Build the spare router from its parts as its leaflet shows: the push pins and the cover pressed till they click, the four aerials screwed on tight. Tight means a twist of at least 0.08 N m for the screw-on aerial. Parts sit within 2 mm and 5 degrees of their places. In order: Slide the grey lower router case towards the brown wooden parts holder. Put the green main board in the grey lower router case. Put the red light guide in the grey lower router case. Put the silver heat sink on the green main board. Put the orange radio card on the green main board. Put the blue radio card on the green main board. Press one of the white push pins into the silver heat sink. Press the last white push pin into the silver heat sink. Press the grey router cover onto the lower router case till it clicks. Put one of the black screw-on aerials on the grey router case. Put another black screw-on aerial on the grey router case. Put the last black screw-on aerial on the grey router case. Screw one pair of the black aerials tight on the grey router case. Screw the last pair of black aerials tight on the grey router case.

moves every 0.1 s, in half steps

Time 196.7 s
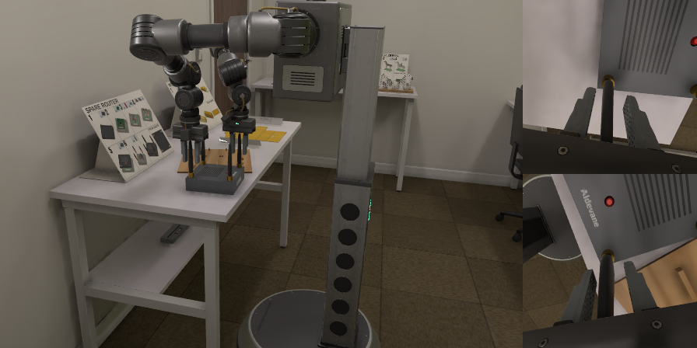C520 R484621645500600500404500529034e463526696 L445621616500600500595500470034e427517569

R500434500 L500436500
R502430499e496430496 L502434499
R502428499 L500432500
R502426504e501402493 L501432497
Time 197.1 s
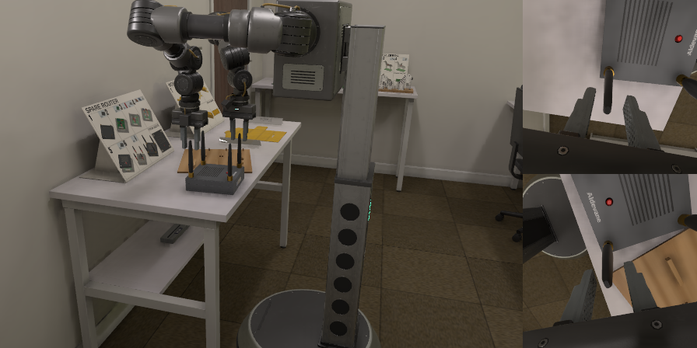C520 R484607645500600500404500529034e462513696 L445608616500600500596500470034e426507567

R503424523e510400515 L505424488
R503420552500500500526 L513418471
R507440590 L529434437
R511470617 L544464409497500499526e502464428
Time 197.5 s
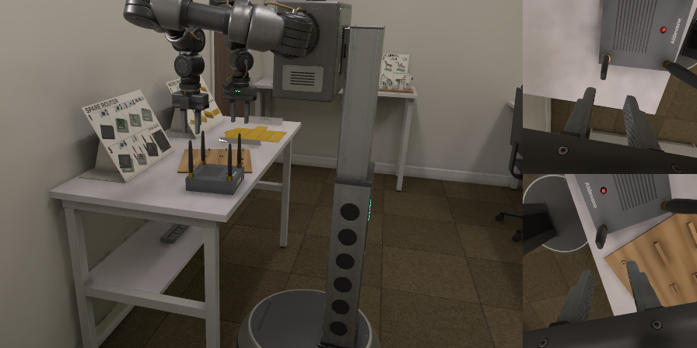C520 R484593654499600500404499529047e466496705 L447594611500600501596501470034e427496561

R510492615 L545486406e502482432
R507498590 L534496425499500498500e503492443
R504502549 L518502455
R503502519
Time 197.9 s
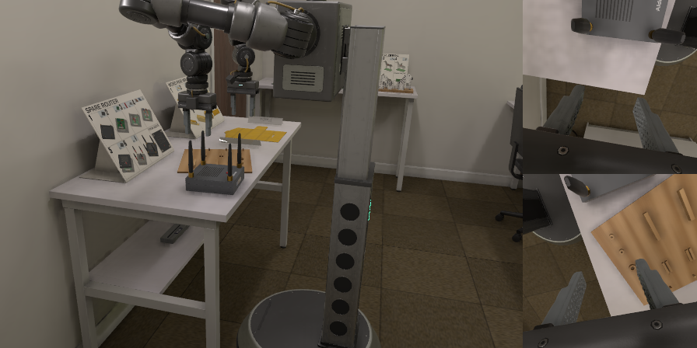C520 R486592672500600499404500529060e474495725 L454592596500600500596500470060e428494549

hold
R500500500
hold
hold
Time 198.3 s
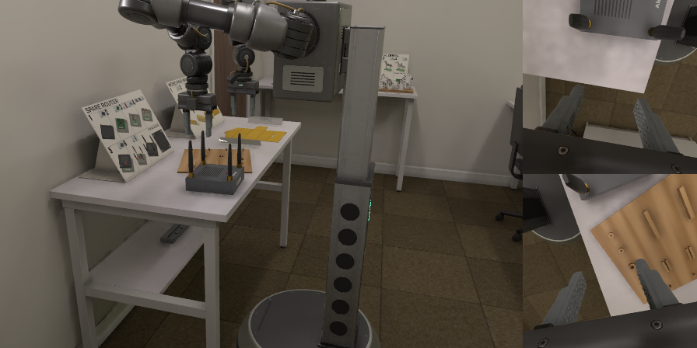C520 R486593673500600500404500529060e474495725 L454592595500600500596500470060e428494549

hold
hold
hold
hold
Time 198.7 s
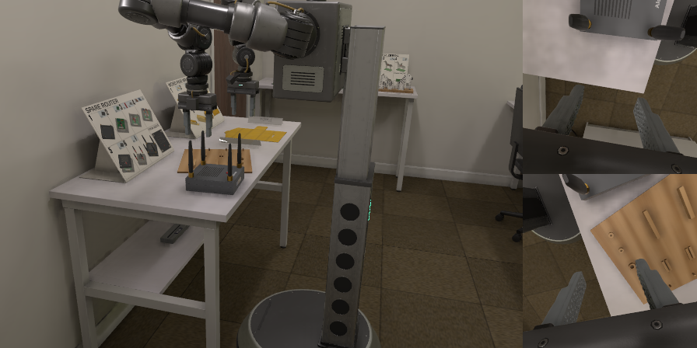C520 R486593673500600500404500529060e474495725 L454592595500600500596500470060e428494549

hold
hold
hold
hold
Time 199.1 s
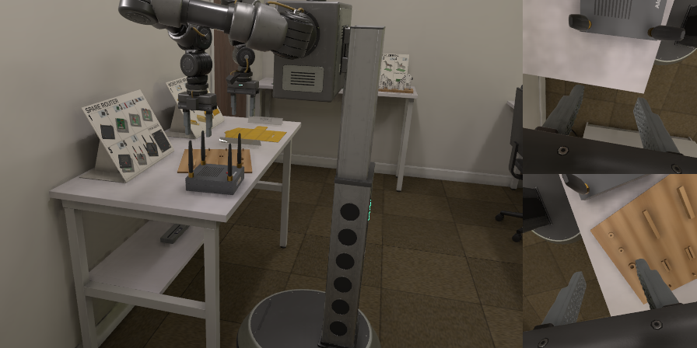C520 R486593673500600500404500529060e474495725 L454592596500600500596500470060e428494549

hold
hold
hold
hold
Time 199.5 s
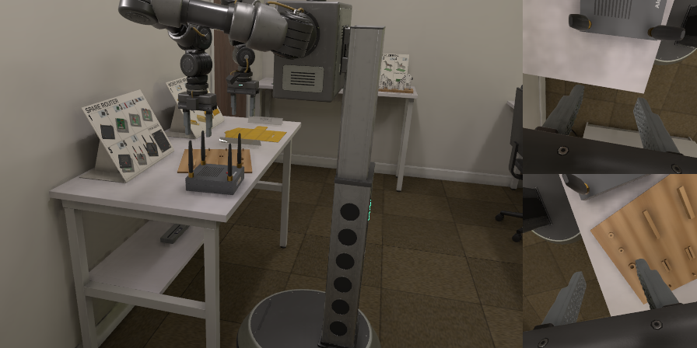C520 R486593673500600500404500529060e474495725 L454592595500600500596500470060e428494549

done
